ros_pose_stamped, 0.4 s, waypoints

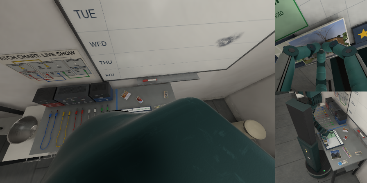R 131 -69 864, 0 -1 -100, -100 -6 0, 5, tips 0 -10 151, 9 5 152, -10 5 152. Base. Head -39 63. Camera 80 -39 1686, 36 -29 -89, -63 -78 0
pose: {position: {x: 0.1308, y: -0.0693, z: 0.8638}, orientation: {x: 0.729, y: -0.685, z: 0.003, w: 0.002}}
gripper: {position: 0.0048}
thumb: {thumb_x: 0.0000, thumb_y: -0.0105, thumb_z: 0.1511}
index: {index_x: 0.0092, index_y: 0.0053, index_z: 0.1517}
middle: {middle_x: -0.0095, middle_y: 0.0055, middle_z: 0.1517}
base: {forward: 0.0000, left: 0.0000, turn_left: 0.000}
head: {pan: -0.681, tilt: 1.092}

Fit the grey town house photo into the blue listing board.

pose: {position: {x: 0.1301, y: -0.0842, z: 0.8680}, orientation: {x: 0.733, y: -0.680, z: -0.002, w: 0.003}}
gripper: {position: 0.0366}
thumb: {thumb_x: 0.0000, thumb_y: 0.0186, thumb_z: 0.1296}
index: {index_x: -0.0275, index_y: -0.0158, index_z: 0.1160}
middle: {middle_x: 0.0265, middle_y: -0.0155, middle_z: 0.1168}
